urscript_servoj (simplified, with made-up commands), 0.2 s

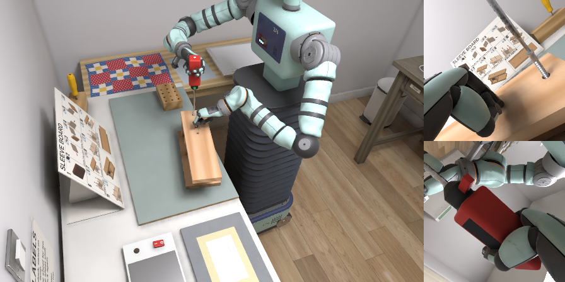R joints 51 38 -44 107 -65 41 29, 423 63 1215, 54 84 -8, -84 55 6, 5, tips 14 32 101, 17 54 102, 4 45 97. L joints 24 42 -49 129 21 -87 93, 418 113 1006, 36 -13 -93, -93 7 -37, 0, tips 18 -37 68, 14 -42 105, 5 -37 62. Torso joints 371. Base. Camera 809 977 1867, -33 -63 -70, -90 42 5
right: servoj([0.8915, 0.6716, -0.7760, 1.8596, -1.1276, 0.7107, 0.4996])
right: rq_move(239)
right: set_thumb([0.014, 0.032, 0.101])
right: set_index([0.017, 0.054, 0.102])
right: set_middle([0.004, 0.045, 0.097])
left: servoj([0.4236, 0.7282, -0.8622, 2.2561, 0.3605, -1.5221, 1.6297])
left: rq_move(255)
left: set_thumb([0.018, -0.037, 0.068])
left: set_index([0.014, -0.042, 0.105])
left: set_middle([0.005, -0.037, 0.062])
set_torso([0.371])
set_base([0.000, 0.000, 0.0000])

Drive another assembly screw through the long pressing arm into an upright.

right: servoj([0.8967, 0.6702, -0.7768, 1.8513, -1.1261, 0.7157, 0.5007])
right: rq_move(255)
right: set_thumb([0.017, 0.056, 0.090])
right: set_index([0.017, 0.036, 0.096])
right: set_middle([0.004, 0.042, 0.096])
left: servoj([0.4233, 0.7254, -0.8734, 2.2261, 0.3533, -1.4999, 1.6275])
left: set_index([0.013, -0.047, 0.106])
set_base([0.000, 0.000, -0.0002])
